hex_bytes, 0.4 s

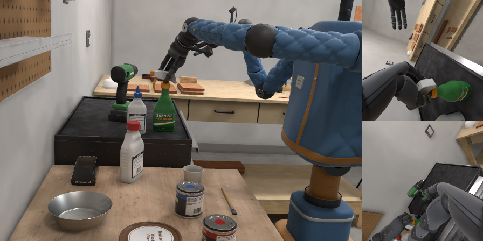R 98 69 1616, -47 18 -86, -75 43 50, 96, tips 17 -13 122, 29 106 124, 6 107 125, -18 107 121. L -36 197 1404, -45 89 -2, 5 0 -100, 22, tips 17 -25 124, 25 -64 124, 6 -63 125, -14 -62 121. Camera 479, 2 25 97, 100 -7 0

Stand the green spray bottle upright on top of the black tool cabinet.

8018048028008008000008008008008008008008008008008008008007F67FE7038008008007958018AE80181F7048048007268027EF750801
